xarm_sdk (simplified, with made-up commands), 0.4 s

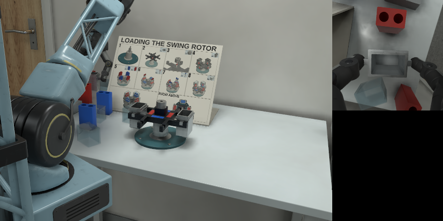R 622 539 97, -28 -17 -95, -53 85 0, 79, tips 0 -52 176, 30 104 171, 0 50 178, -30 105 171. Base. Camera -278 -663 514, 70 61 -36, 67 -74 3
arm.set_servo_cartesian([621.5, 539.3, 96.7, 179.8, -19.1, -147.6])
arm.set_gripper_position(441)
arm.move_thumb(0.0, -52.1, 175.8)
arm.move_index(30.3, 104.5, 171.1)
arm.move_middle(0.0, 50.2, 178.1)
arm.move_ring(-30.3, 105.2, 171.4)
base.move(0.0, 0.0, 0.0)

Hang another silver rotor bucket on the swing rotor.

arm.set_servo_cartesian([586.8, 510.2, 150.0, 180.0, -19.6, -149.4])
arm.set_gripper_position(358)
arm.move_thumb(0.0, -43.8, 175.1)
arm.move_index(30.3, 95.0, 176.5)
arm.move_middle(0.0, 37.3, 177.1)
arm.move_ring(-30.3, 98.5, 175.4)
